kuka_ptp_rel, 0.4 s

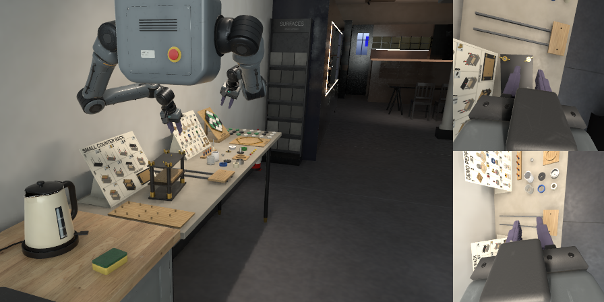R joints 51 -5 -23 54 -49 -57 70, 707 45 415, 46 37 -81, 18 -93 -33, 33. L joints 12 39 -27 114 -63 -63 103, 469 229 302, 50 -1 -87, 1 -100 1, 34. Torso joints 784. Base. Camera -1151 -598 690, 91 31 -26, 33 -94 2

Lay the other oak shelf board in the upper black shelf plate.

R: GRIP(33.3)
L: PTP_REL {A1 3.35, A2 -1.97, A3 -0.53, A4 -4.71, A5 0.86, A6 0.74, A7 -2.79}
L: GRIP(26.6)
